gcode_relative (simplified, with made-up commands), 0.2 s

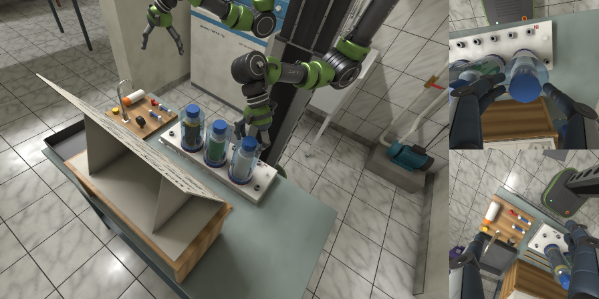R 319 -420 304, 0 0 -100, -61 79 0, 126, tips 0 -75 145, 12 74 146, -12 74 146. L 434 96 229, 1 0 -100, 22 98 0, 61, tips 0 40 145, 12 -38 146, -12 -38 146. Base. Camera 907 275 750, -57 -32 -76, -60 79 12

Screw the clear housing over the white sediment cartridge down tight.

T2 G91 G1 X0.0 Y0.0 Z0.0 A0.0 B0.0 C0.0 S61.3
